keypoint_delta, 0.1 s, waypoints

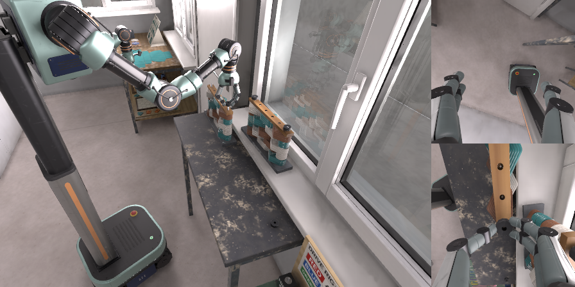R 53 563 999, 0 100 0, 95 0 30, 19, tips 0 -18 145, 12 18 146, -12 17 146. L -478 607 1378, 0 100 0, 65 0 -76, 126, tips 0 75 145, 12 -74 147, -12 -74 147. Base. Camera 782, 0 62 78, 100 0 0

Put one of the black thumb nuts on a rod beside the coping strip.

R499500499517499505489499496t500511496i500492497m500491497 L500500500501500499501500499 B500500500
